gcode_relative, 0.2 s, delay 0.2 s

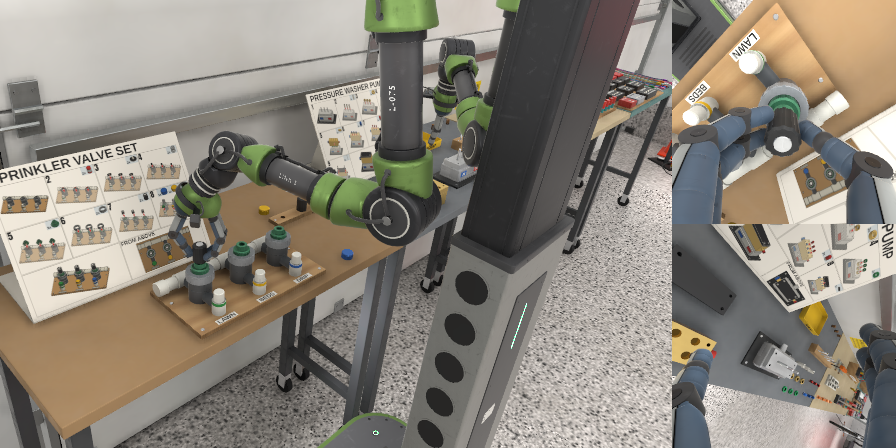R 389 -485 261, 53 -46 -71, 53 -47 71, 126, tips 0 -75 146, 12 74 147, -12 74 147. L 381 323 131, -1 0 -100, 70 71 -1, 21, tips 0 20 145, 12 -17 146, -12 -18 146. Camera -433 893 792, 55 -67 -50, -73 -67 11

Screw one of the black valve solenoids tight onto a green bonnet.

T1 G91 G1 X0.0 Y-0.3 Z-0.1
T2 G91 G1 X-0.1 Y0.0 Z0.0 A0.1 B-0.1 C-1.6 S6.3
